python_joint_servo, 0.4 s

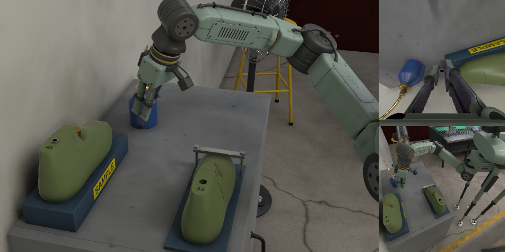R joints 34 112 -71 93 97 -94 59, 771 157 1028, 35 7 -93, -8 100 4, 12. Torso joints 579. Base. Camera 121 853 1539, 52 -69 -51, -80 -61 2
arm.servo_j([0.599, 1.956, -1.241, 1.625, 1.693, -1.637, 1.025])
arm.gripper.move(0.012)
torso.move(0.579)
base.move(0.000, 0.000, 0.000)

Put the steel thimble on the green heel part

arm.servo_j([0.598, 2.008, -1.087, 1.753, 1.830, -1.692, 0.976])
arm.gripper.move(0.000)
